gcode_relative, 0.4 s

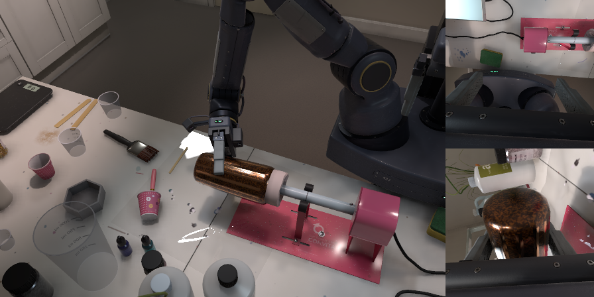R 372 -405 126, 88 40 -24, -26 -1 -97, 71. L 305 -47 371, 0 0 -100, 0 -100 0, 110. Camera 793 -148 751, -58 -34 -74, -44 89 -7

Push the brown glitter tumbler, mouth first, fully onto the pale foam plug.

T1 G91 G1 X-1.0 Y19.4 Z0.4 A0.0 B0.0 C0.0 S61.4
